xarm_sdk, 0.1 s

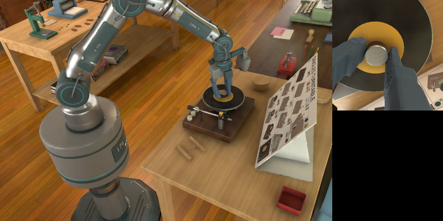R 602 233 108, 11 6 -99, 85 52 12, 32. Base. Camera 662 -810 876, -24 73 -63, 97 23 -10
arm.set_servo_cartesian([601.6, 233.0, 107.6, 172.9, 0.2, 121.3])
arm.set_gripper_position(305)
base.move(0.0, 0.0, 0.0)

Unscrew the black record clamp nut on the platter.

arm.set_servo_cartesian([595.6, 238.2, 106.1, 173.0, 0.2, 151.4])
arm.set_gripper_position(233)
